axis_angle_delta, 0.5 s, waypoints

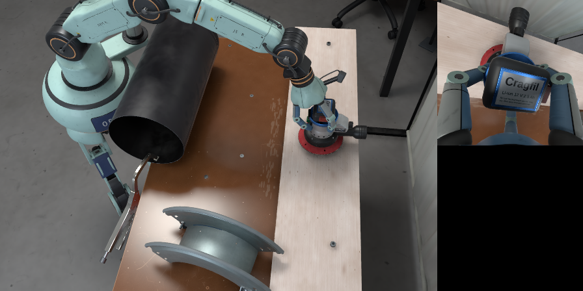R 606 411 105, 33 20 -92, 51 -86 0, 59, tips 0 -40 147, 33 24 147, -25 18 148. Camera 1111 -201 1065, -51 29 -81, 58 81 -8

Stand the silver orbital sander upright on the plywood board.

position: 0.0 -0.1 -0.5; rotation: 0.77 -0.64 -0.02 0.4; gripper: 4.4; thumb: 0.0 2.3 -0.7; index: -0.8 -1.0 -0.2; middle: 1.1 -1.2 -0.5
